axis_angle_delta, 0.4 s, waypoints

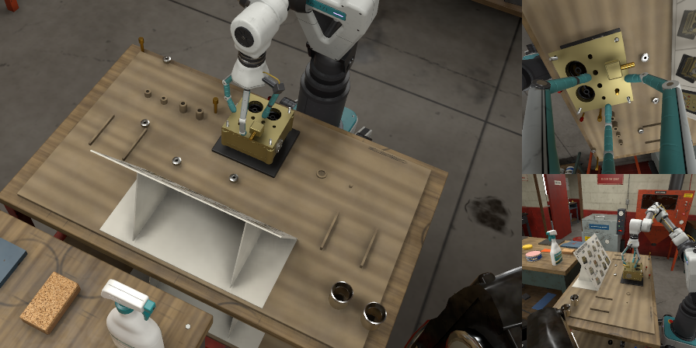R 486 -22 121, 1 0 -100, 77 -64 1, 74, tips 0 -45 198, 36 20 197, -39 20 198. Base. Camera 1302 418 1250, -51 -24 -83, -51 86 7

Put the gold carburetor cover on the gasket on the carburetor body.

position: -0.2 0.0 -0.4; rotation: -0.02 0.96 -0.27 0.6; gripper: 2.6; thumb: 0.0 2.0 -0.2; index: -2.1 -1.2 -0.3; middle: 2.4 -1.2 -0.4
base: 0.0 0.0 0.0
